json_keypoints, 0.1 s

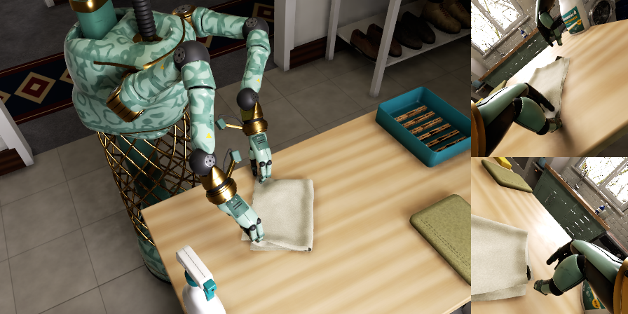R 423 -361 845, 5 8 -100, 85 -53 0, 22, tips 12 15 105, 13 63 105, 5 36 62. L 385 -163 793, -5 -16 -99, -73 68 -7, 8, tips 13 -24 104, 13 -54 105, 5 -37 62. Camera 591 -831 1626, -25 63 -73, 95 31 -6
{"right": {"points": [416.8, -370.7, 964.2, 405.1, -349.9, 844.7, 440.7, -371.8, 844.7], "thumb": [12.2, 15.4, 104.7], "index": [12.8, 63.5, 105.1], "middle": [5.5, 36.3, 62.5]}, "left": {"points": [391.4, -144.0, 911.4, 374.7, -153.2, 792.1, 395.4, -172.3, 794.0], "thumb": [12.7, -24.4, 104.3], "index": [13.2, -53.9, 105.3], "middle": [5.2, -36.6, 62.2]}}

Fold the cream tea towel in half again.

{"right": {"points": [417.2, -371.0, 963.9, 405.2, -350.0, 844.5, 441.1, -372.1, 844.5], "thumb": [12.4, 15.1, 104.7], "index": [12.9, 63.5, 105.1], "middle": [5.4, 36.3, 61.9]}, "left": {"points": [393.6, -145.4, 909.5, 379.0, -156.4, 790.4, 395.7, -171.9, 791.9], "thumb": [12.8, -27.7, 104.2], "index": [13.2, -49.8, 105.3], "middle": [5.1, -36.6, 62.2]}}
